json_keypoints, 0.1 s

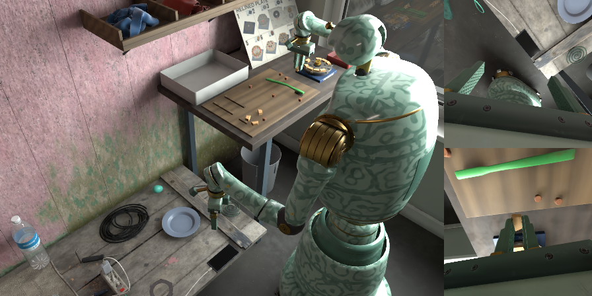R 509 -431 908, -1 0 -100, 100 -5 -1, 15. L 422 292 630, 0 0 -100, 47 -88 0, 110. Base. Camera -139 991 1746, 46 -60 -66, -80 -61 0
{"right": {"points": [509.1, -431.0, 1027.9, 491.2, -429.8, 908.0, 525.8, -431.4, 907.8]}, "left": {"points": [421.9, 291.9, 750.3, 452.2, 234.5, 630.2, 391.2, 349.3, 630.3]}, "base": [0.0, 0.0, 0.000]}

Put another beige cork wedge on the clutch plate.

{"right": {"points": [475.0, -486.4, 1029.3, 460.2, -484.5, 909.4, 488.6, -487.3, 909.3]}, "left": {"points": [421.9, 291.9, 750.2, 452.2, 234.5, 630.2, 391.2, 349.3, 630.3]}}
